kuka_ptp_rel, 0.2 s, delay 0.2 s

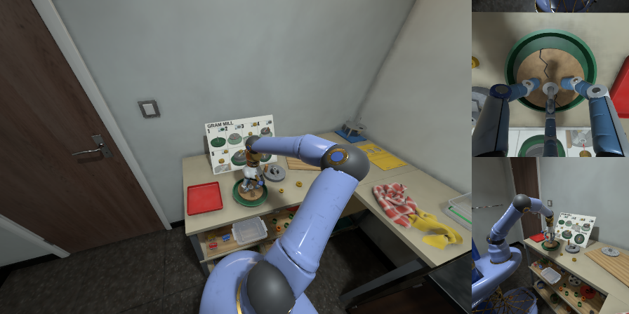R joints -103 -46 -107 108 -49 65 -36, 447 -188 66, -1 0 -100, 64 77 0, 40, tips 0 -28 147, 24 14 147, -24 14 146. Torso joints 488. Base. Camera 16 113 682, 69 -35 -64, -45 -89 0

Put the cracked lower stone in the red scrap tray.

PTP_REL {A1 0.03, A2 -0.19, A3 -0.32, A4 0.43, A5 -0.40, A6 -0.51, A7 0.23}
GRIP(40.1)
